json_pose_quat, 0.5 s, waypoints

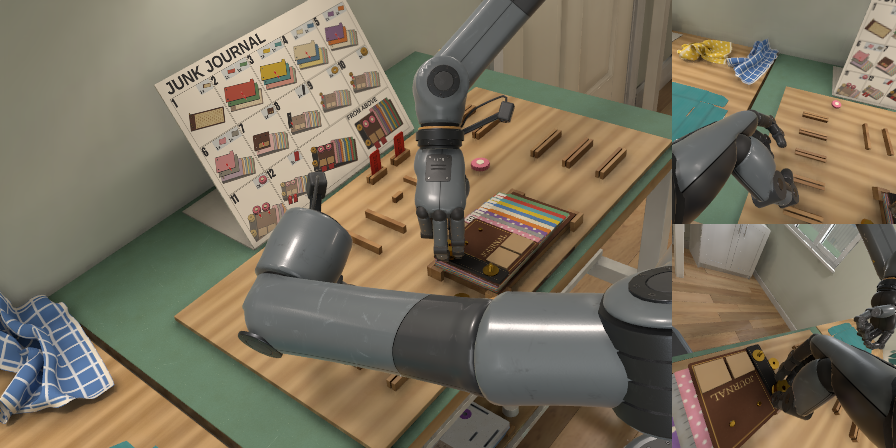R 446 111 873, 0 0 -100, -34 94 0, 15, tips 16 29 123, 25 59 125, 6 62 124, -14 43 56. L 503 347 943, -12 -62 -78, -86 -33 39, 18, tips 17 -22 107, 26 -70 109, 6 -44 75, -13 -40 67. Base. Camera 59 865 1581, 49 -63 -61, -84 -52 -14
{"right": {"position": [0.446, 0.111, 0.873], "rotation": [0.002, 0.170, -0.985, 0.001], "gripper": 0.015, "thumb": [0.016, 0.029, 0.123], "index": [0.025, 0.059, 0.125], "middle": [0.006, 0.062, 0.124], "ring": [-0.014, 0.043, 0.056]}, "left": {"position": [0.503, 0.347, 0.943], "rotation": [0.313, 0.807, -0.487, 0.117], "gripper": 0.018, "thumb": [0.017, -0.022, 0.107], "index": [0.026, -0.070, 0.109], "middle": [0.006, -0.044, 0.075], "ring": [-0.013, -0.040, 0.067]}, "base": [0.000, 0.000, 0.000]}

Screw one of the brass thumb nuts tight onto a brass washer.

{"right": {"position": [0.446, 0.110, 0.872], "rotation": [0.002, 0.071, -0.997, 0.000], "gripper": 0.001, "thumb": [0.020, 0.048, 0.117], "index": [0.024, 0.049, 0.121], "middle": [0.006, 0.054, 0.121], "ring": [-0.013, 0.043, 0.056]}, "left": {"position": [0.503, 0.348, 0.943], "gripper": 0.019, "thumb": [0.018, -0.022, 0.107], "middle": [0.006, -0.044, 0.074]}, "base": [0.000, 0.000, -0.001]}
